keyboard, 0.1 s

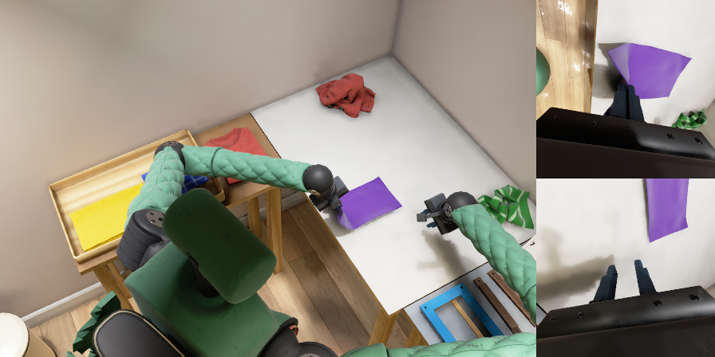R 439 1522 905, -20 91 38, -42 -42 80, 30. L 165 1539 973, 33 93 17, 82 -38 43, 2. Base. Camera 1620, -3 82 57, 100 4 0

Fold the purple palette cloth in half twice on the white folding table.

L> d8 r7 w3 k1 j2 x1
